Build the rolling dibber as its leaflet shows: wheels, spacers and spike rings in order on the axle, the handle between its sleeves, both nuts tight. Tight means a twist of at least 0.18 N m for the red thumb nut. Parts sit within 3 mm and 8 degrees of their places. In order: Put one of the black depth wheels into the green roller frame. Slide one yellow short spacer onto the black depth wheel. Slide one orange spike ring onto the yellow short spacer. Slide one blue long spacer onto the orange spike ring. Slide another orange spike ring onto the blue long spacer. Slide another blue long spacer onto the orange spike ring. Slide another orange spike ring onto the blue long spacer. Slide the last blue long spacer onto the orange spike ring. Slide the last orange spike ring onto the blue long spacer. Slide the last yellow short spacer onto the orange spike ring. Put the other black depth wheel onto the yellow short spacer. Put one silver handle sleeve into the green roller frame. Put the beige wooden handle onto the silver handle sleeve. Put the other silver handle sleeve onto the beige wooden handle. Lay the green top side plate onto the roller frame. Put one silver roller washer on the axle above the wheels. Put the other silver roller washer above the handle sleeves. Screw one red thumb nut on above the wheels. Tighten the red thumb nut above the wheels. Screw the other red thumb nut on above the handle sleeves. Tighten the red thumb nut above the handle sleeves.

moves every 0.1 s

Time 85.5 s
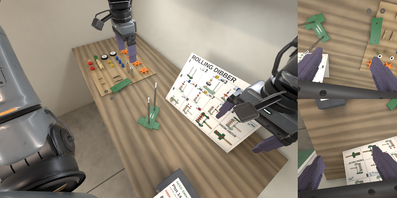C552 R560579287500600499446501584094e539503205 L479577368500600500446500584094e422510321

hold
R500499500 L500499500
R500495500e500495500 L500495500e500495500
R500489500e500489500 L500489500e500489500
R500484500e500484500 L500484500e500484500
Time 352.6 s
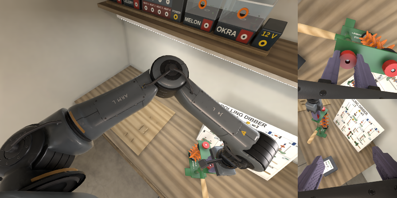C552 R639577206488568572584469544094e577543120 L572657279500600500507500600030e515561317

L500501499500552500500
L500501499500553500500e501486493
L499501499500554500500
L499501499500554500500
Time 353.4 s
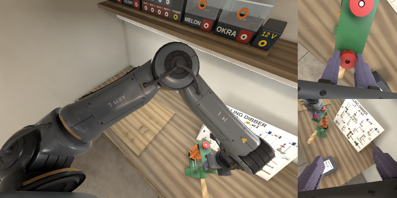C552 R639577206488568572584469544094e577543120 L571657279499600500599501487029e516548310

L499501501500553500500
L499501501500553500500e499498500
L499501501500553499500e499503504
L499501501500553499500e499502503
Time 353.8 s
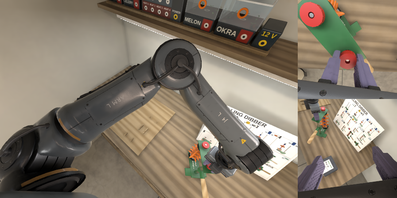C552 R639577206488568572584469544094e577543120 L571657280500600500559500419029e516546309

L500501501500553500500e500501501
L500501501500554500500e500501501
L500501501500554500500e500501501
L500501501500553500500e500501500
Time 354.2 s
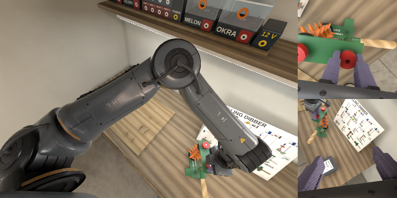C552 R639577206488568572584469544094e577543120 L571658280500600500481500402029e516547309

L500501501500553500500e500501500
L500501501500553500500e500501500
L501501501500553500500e501501500
L501501501500553500500e501501499
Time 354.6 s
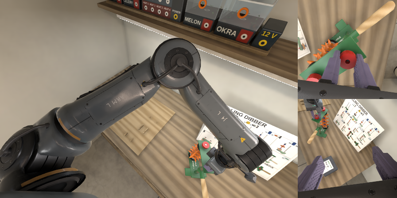C552 R639577206488568572584469544094e577543120 L572657280500600500421500438029e516546309

L501501500500553500500e501501499
L501501500500553500500e501501499
L501501500500553500500
L501501499500550500514
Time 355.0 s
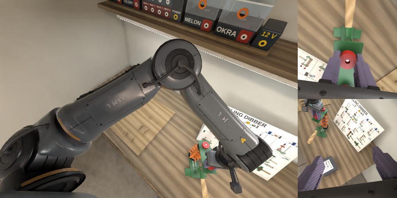C552 R639577206488568572584469544094e577543120 L572658280500600500403500525029e516545308

L500501499500531500513
L500501500500511500500
L500501500
hold
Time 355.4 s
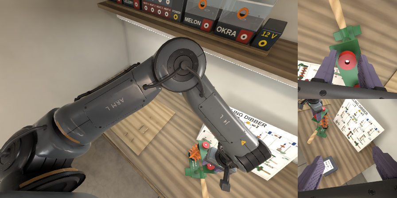C552 R639577206488568572584469544094e577543120 L572658279500600500414500551043e517544306

hold
hold
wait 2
L499499499
L499499498500496500500
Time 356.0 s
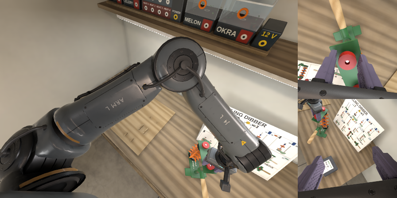C552 R639577206488568572584469544094e577543120 L572658279500600500414500551042e517543306

L500499499500476500500
L500500500500456500500
L500500500500448500500
L500500500500446500500
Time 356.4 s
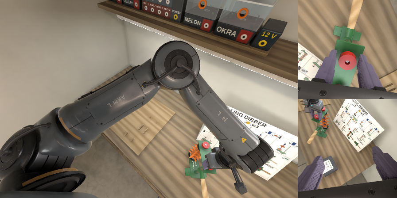C552 R639577206488568572584469544094e577543120 L572658279500600500401500487042e516548310

L500500500500446500500
L500500500500446500500
L500500500500446500500
L500500501500446500500
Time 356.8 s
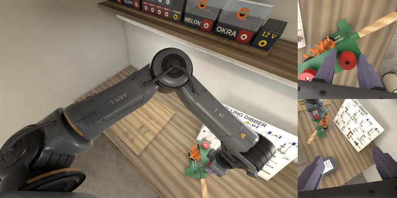C552 R639577206488568572584469544094e577543120 L572657280500600500443500418042e515555315

L500501501500446500500
L500501500500446500500
L500500499500446500500e500511503
L500500500500446500500e500505501
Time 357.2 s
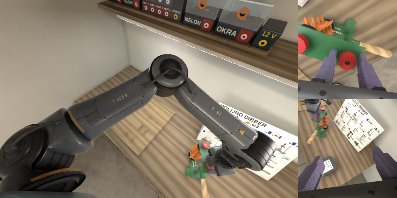C552 R639577206488568572584469544094e577543120 L572657280500600500522500402042e515561318

L500500500500446500500e500504501
L499500500500446500500e501501499
L500500500500446500500e500500500
L500500500500446500500e501498498
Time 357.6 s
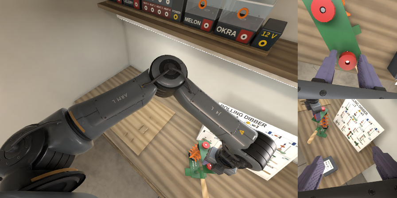C552 R639577206488568572584469544094e577543120 L571657280500600500581500442042e515562318

L500501500500445501500e501501499
L500500499500445500500e500500500
L499500499500446500500e500501500
L499500500500446500500e500497499
